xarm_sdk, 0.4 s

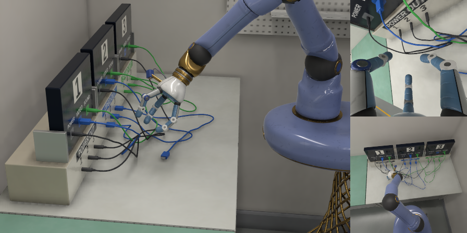R 576 215 954, 54 44 -72, -53 -48 -70, 65, tips 0 -47 146, 32 19 147, -32 19 147. Base. Camera 338 1647 1645, 10 -90 -42, -99 -12 1
arm.set_servo_cartesian([575.7, 215.2, 954.2, -135.7, -1.5, -49.3])
arm.set_gripper_position(390)
arm.move_thumb(0.0, -47.5, 146.5)
arm.move_index(31.8, 18.6, 146.6)
arm.move_middle(-32.5, 18.7, 146.7)
base.move(0.0, 0.0, 0.0)

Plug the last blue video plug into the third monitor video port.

arm.set_servo_cartesian([553.9, 156.8, 920.1, -134.3, 0.5, -32.8])
arm.set_gripper_position(228)
arm.move_thumb(0.0, -27.8, 146.5)
arm.move_index(22.3, 13.1, 146.6)
arm.move_middle(-22.5, 13.1, 146.7)
